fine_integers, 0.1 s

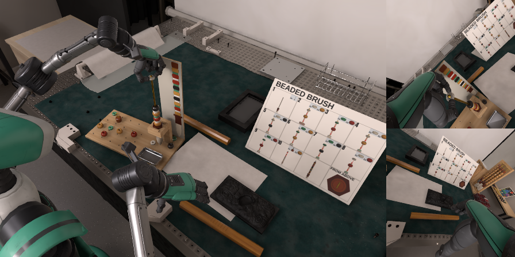R 382 -311 1033, 0 0 -100, 92 -38 0, 96, tips 15 -12 123, 21 106 124, 4 106 125, -13 107 122, -28 104 102. L 593 10 1150, 0 0 -100, -99 12 0, 8, tips 17 -30 107, 18 -62 108, 6 -44 67, -10 -41 61, -22 -40 55. Base. Camera 116 -598 1706, 52 47 -72, 66 -75 -1
38180,-31137,103294,26093,17438,-17,9600,1495,-1196,12309,2111,10565,12424,395,10619,12530,-1255,10668,12163,-2816,10436,10223,59317,1045,115020,20807,-23520,16,757,1747,-3041,10653,1824,-6224,10816,632,-4374,6745,-964,-4137,6056,-2160,-4011,5491,0,0,0

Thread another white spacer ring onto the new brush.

38163,-31131,103302,26091,17437,-16,9600,1493,-1193,12310,2112,10562,12425,394,10616,12531,-1256,10666,12164,-2816,10434,10224,59297,1026,115030,20797,-23524,13,414,1734,-3203,10534,1842,-5906,10644,632,-4374,6845,-966,-4138,6058,-2127,-4009,5454,2,9,3
